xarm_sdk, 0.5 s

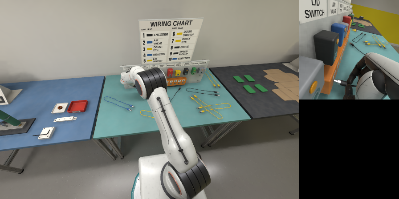R 751 69 879, 37 -7 -93, -17 -99 0, 0, tips 23 53 155, 26 76 157, 10 64 89, -15 61 79, -31 59 72. Base. Head -8 49. Camera 20 147 1594, 65 -9 -75, -14 -99 0
arm.set_servo_cartesian([751.4, 69.4, 879.4, 179.9, -22.2, -9.6])
arm.set_gripper_position(0)
arm.move_thumb(23.4, 53.2, 155.2)
arm.move_index(26.3, 75.6, 157.0)
arm.move_middle(9.6, 64.1, 89.0)
arm.move_ring(-14.7, 60.9, 79.5)
arm.move_little(-31.2, 59.4, 72.4)
base.move(0.0, 0.0, 0.0)
head.move(-7.8, 48.6)

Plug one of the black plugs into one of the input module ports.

arm.set_servo_cartesian([753.5, 69.0, 879.4, 179.9, -22.1, -9.7])
arm.set_gripper_position(2)
arm.move_thumb(24.6, 59.9, 152.1)
arm.move_index(27.2, 69.9, 154.2)
arm.move_middle(9.6, 64.2, 89.0)
arm.move_ring(-14.2, 60.6, 79.4)
arm.move_little(-30.1, 58.6, 72.4)
base.move(-0.1, 0.0, 0.0)
head.move(-7.6, 48.6)
